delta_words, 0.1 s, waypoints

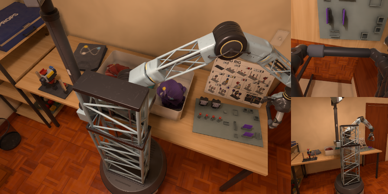R 735 944 594, 1 100 1, 24 -1 97, 120, tips 0 -74 176, 30 95 176, 0 69 178, -30 97 176. Base. Camera 1181, 0 79 61, 100 0 0

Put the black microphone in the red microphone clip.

R left 73 up 49 away 68 tipnear 1 close 15t500516502i500500500m500477501r500500500 B500500500
